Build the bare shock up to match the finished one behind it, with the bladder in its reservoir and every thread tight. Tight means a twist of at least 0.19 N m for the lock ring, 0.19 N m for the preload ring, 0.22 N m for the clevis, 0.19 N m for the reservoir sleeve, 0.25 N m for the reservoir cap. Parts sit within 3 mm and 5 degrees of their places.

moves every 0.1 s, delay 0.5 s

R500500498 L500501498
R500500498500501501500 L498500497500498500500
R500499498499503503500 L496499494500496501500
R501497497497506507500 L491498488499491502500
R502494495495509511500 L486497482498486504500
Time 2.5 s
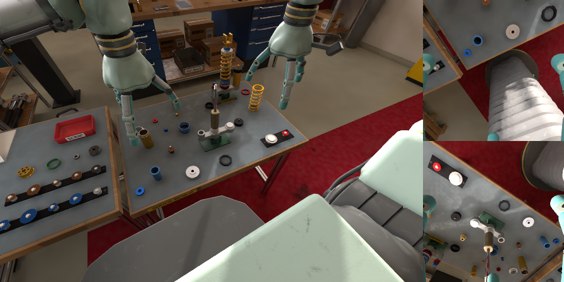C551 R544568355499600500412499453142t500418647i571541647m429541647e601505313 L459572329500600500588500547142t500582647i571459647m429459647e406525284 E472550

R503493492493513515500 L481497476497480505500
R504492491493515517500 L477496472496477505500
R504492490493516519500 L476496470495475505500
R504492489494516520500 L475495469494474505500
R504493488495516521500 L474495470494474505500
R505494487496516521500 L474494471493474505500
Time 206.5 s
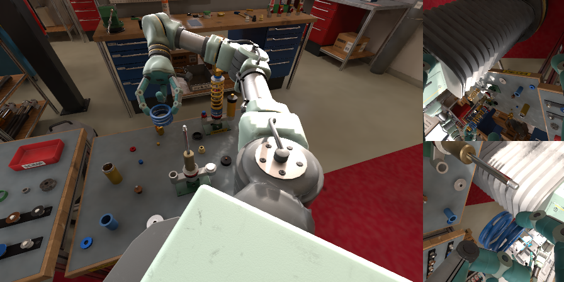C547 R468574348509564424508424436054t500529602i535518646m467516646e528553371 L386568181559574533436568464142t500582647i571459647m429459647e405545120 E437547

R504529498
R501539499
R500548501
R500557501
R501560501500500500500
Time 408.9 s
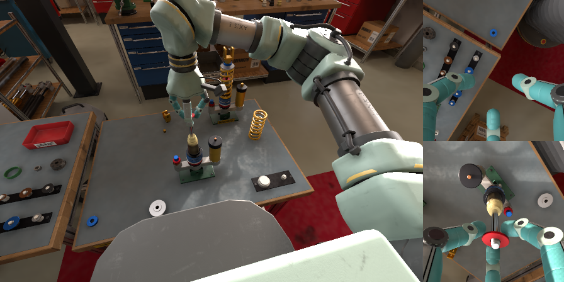C550 R484585342500600500416500445024t500481645i517509645m481510646e553542337 L390559283500600500596500472052t500534647i529483647m471483646e359525225 E487550

hold
Rt500498500i502501500m499500500
Rt500490500i509506500m491504500
Rt500489500i510506500m491505500
hold
hold
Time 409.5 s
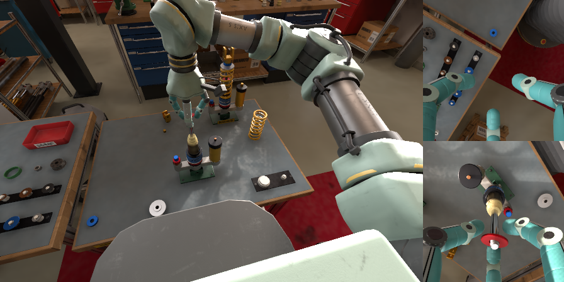C550 R484585342500600500416500445028t500479646i519510647m481511647e553542337 L390559284500600500596500472052t500534647i529483647m471483646e358525225 E487550

hold
hold
R501496499
R501489499
R501483500
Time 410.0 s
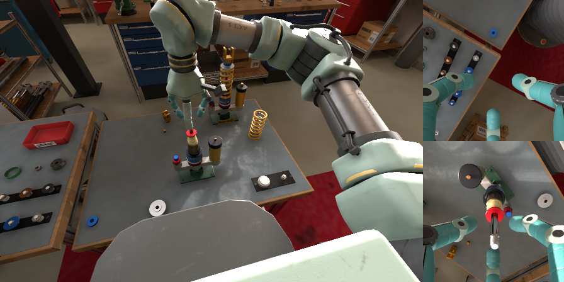C550 R484585342500600500416500445047t500468646i527516647m473515647e553542337 L390559284500600500596500472052t500534647i529483647m471483646e358525225 E487550

R501479500
R501482501
hold
hold
hold
hold
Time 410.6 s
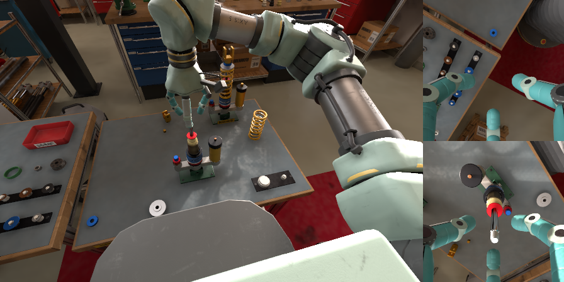C550 R484581342500600500416500445050t500467646i529517647m472516647e552539337 L390559284500600500596500472052t500534647i529483647m471483646e358525225 E487550

Rt500505500i495497500m506497500
Rt500511500i489494500m511494500
Rt500511500i489494500m511494500
Rt500512500i489494499m510494499
Rt500505500i495497499m505497499
Rt500505500i496498500m503498500
